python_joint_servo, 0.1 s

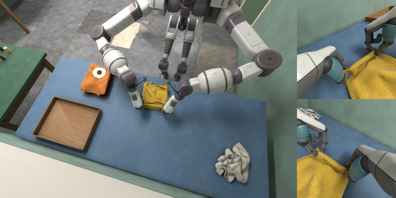R joints 92 51 -66 106 64 -59 41, 755 -144 26, -14 23 -96, 95 29 -7, 0, tips 22 46 152, 24 70 154, 9 55 79. L joints 122 40 -106 109 55 -50 80, 743 12 25, -11 -24 -96, -98 16 7, 0, tips 23 -46 152, 27 -69 154, 9 -55 79. Torso joints 353. Base. Camera 1121 14 1053, -38 -12 -92, -25 97 -2
right.servo_j([1.609, 0.897, -1.160, 1.852, 1.109, -1.034, 0.716])
right.gripper.move(0.000)
right.move_thumb(0.022, 0.046, 0.152)
right.move_index(0.024, 0.070, 0.154)
right.move_middle(0.009, 0.055, 0.079)
left.servo_j([2.134, 0.694, -1.853, 1.899, 0.956, -0.868, 1.401])
left.gripper.move(0.000)
left.move_thumb(0.023, -0.046, 0.152)
left.move_index(0.027, -0.069, 0.154)
left.move_middle(0.009, -0.055, 0.079)
torso.move(0.353)
base.move(0.000, 0.000, 0.000)

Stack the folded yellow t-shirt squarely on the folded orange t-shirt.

right.servo_j([1.634, 0.912, -1.156, 1.879, 1.122, -1.050, 0.729])
right.move_thumb(0.024, 0.068, 0.144)
right.move_index(0.028, 0.047, 0.145)
left.servo_j([2.173, 0.700, -1.856, 1.927, 0.972, -0.885, 1.410])
left.move_thumb(0.024, -0.066, 0.145)
left.move_index(0.029, -0.049, 0.146)
left.move_middle(0.009, -0.056, 0.079)
